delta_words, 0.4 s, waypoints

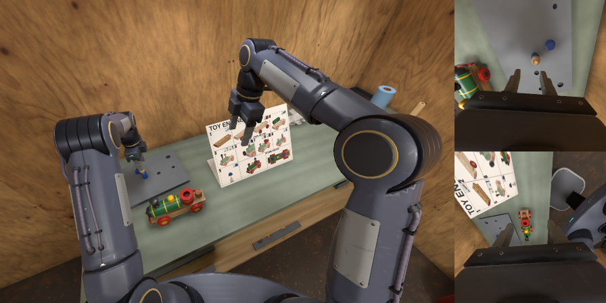R 35 381 441, -16 99 -7, 41 0 -91, 72. L -376 635 536, -3 100 -1, -19 1 98, 41. Base. Camera 771, 0 72 69, 100 0 0

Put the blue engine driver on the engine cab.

R right 0 tipaway 0 L left 18 down 19 away 10 tipaway 1 tipright 2 B500500500
